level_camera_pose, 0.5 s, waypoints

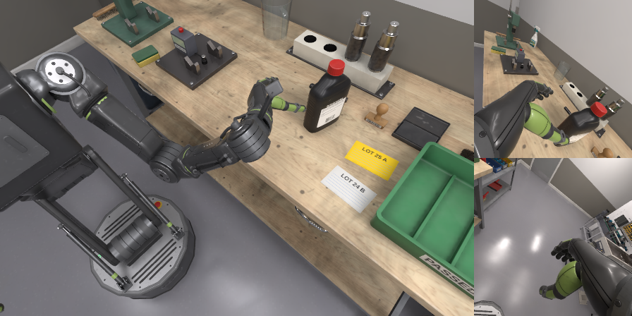R -391 380 48, 0 100 0, 54 0 -84, 70, tips 15 4 124, 21 90 125, 4 89 126, -13 90 122, -27 92 108. L 81 480 476, 74 46 49, 54 2 -84, 94, tips 15 8 124, 21 -101 125, 4 -101 126, -13 -101 122, -28 -101 104. Camera 834, -7 85 53, 100 9 0
R402595262500600500554500416070t500500500i500500500m500500500r500500500l500500500 L520620369574546549554502416094t500500500i500500500m500500500r500500500l500500500

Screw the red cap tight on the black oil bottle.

R402595262500600500553500415070t499499500m500501500l499500500 L519619368574546549554503416094t500500501
